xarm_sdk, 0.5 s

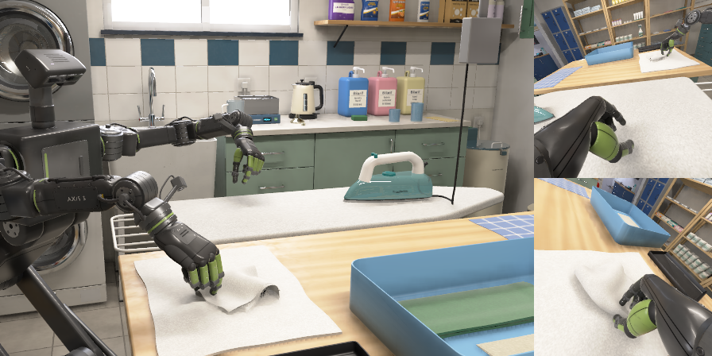R 730 -269 20, 5 19 -98, 100 -2 4, 8, tips 15 30 124, 15 63 125, 7 43 74, -10 40 65, -22 39 59. L 469 323 69, -5 -46 -89, -91 38 -14, 17, tips 15 -24 124, 15 -69 125, 6 -43 74, -10 -40 66, -21 -39 60. Camera 1248 -1046 462, -44 87 -24, 89 45 1
right.set_servo_cartesian([730.5, -269.3, 20.4, 177.6, -11.3, 89.2])
right.set_gripper_position(72)
right.move_thumb(15.3, 30.1, 123.7)
right.move_index(15.5, 63.1, 124.6)
right.move_middle(6.7, 43.4, 73.7)
right.move_ring(-9.8, 40.0, 65.4)
right.move_little(-21.5, 39.4, 58.9)
left.set_servo_cartesian([469.5, 323.2, 69.4, -171.0, -25.8, -116.5])
left.set_gripper_position(151)
left.move_thumb(14.8, -24.3, 124.2)
left.move_index(15.4, -69.2, 125.3)
left.move_middle(6.3, -43.5, 74.0)
left.move_ring(-9.8, -40.1, 66.2)
left.move_little(-21.3, -39.0, 59.7)

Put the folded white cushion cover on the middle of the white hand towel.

right.set_servo_cartesian([734.1, -269.9, 20.7, 176.9, -11.1, 89.3])
right.set_gripper_position(0)
right.move_thumb(17.3, 53.9, 115.6)
right.move_index(19.5, 40.2, 115.6)
right.move_middle(6.7, 43.4, 69.3)
right.move_ring(-9.8, 40.3, 61.4)
right.move_little(-21.2, 39.4, 56.5)
left.set_servo_cartesian([469.4, 322.9, 69.4, -170.9, -25.8, -116.5])
left.set_gripper_position(154)
left.move_thumb(14.7, -24.0, 124.2)
left.move_index(15.2, -69.5, 125.3)
left.move_middle(6.3, -43.5, 74.1)
left.move_ring(-9.9, -40.6, 65.5)
left.move_little(-20.6, -39.0, 59.1)
